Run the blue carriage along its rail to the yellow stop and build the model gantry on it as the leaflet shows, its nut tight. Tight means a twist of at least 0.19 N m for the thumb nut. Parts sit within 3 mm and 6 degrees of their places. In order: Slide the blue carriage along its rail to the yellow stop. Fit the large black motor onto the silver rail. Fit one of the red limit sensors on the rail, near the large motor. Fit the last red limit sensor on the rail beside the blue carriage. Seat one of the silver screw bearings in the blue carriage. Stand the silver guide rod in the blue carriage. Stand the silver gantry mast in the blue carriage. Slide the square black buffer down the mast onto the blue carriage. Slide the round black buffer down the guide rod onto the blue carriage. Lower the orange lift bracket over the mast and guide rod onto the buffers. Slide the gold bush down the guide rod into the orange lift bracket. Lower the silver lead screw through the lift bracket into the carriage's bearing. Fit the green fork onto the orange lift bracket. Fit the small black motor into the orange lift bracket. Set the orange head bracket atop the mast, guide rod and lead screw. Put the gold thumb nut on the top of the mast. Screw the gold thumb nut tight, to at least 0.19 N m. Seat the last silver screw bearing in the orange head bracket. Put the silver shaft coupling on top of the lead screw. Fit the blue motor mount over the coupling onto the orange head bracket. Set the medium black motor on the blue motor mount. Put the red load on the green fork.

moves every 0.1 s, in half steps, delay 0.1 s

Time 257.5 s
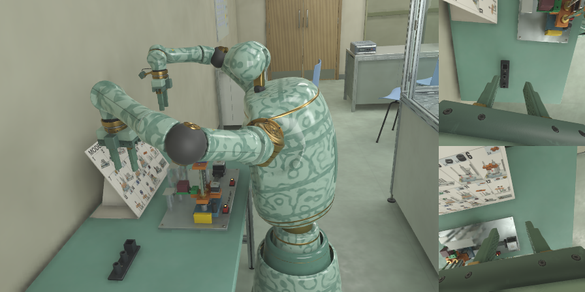C523 R430611627500600500514500599050e493565662 L421614485503600508597500474045e474577435

L471484444488456501500
L479490464490470501500
L488494479494484500500
L497498492496494502500
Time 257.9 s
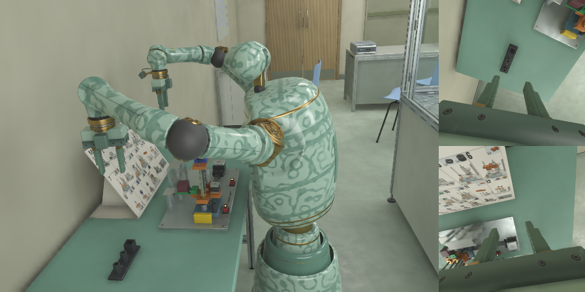C523 R430610627500600500514500599050e493565662 L416611475501600501600499501045e475575436

L500500498498498502500
hold
hold
hold
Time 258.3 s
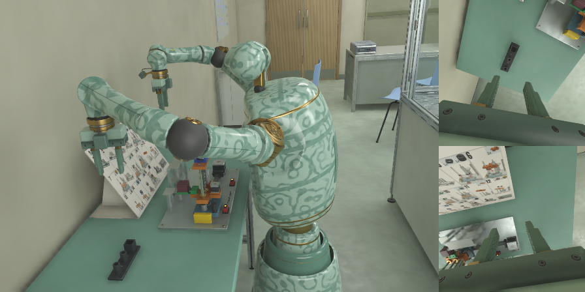C523 R430610627500600500514500599050e493565662 L415611474500600500600500504045e475575436

hold
hold
hold
hold
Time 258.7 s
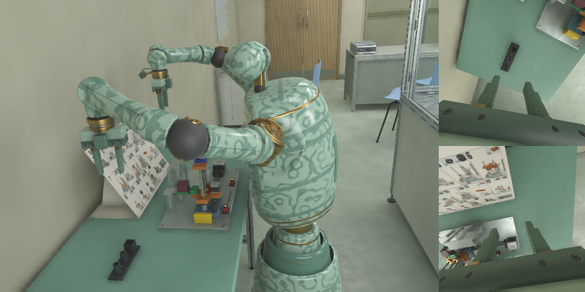C523 R430610627500600500514500599050e493565662 L415611474500600500600500504045e475575436

hold
hold
hold
hold
